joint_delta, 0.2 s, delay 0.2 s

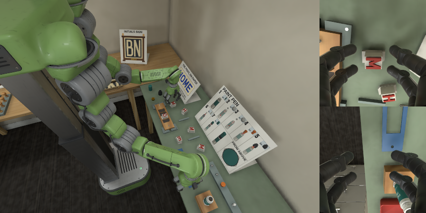R joints 45 -7 30 84 129 137 84, 348 -469 114, 0 0 -100, 100 -1 0, 55, tips 18 -36 147, 18 35 147, -18 35 146, -18 -35 147. L joints -14 6 25 63 142 115 -15, 508 92 55, 0 0 -100, 99 15 0, 48, tips 18 32 146, 18 -32 147, -18 -32 147, -18 32 147. Torso joints 783. Base. Camera 177 -598 920, 20 59 -78, 94 -34 -1

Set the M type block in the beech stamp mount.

R500500500500500500500501t500499500i500500500m500500500r500500500 L501508480491520466521501t500500500i500500500m500500500r500500500 B500500500
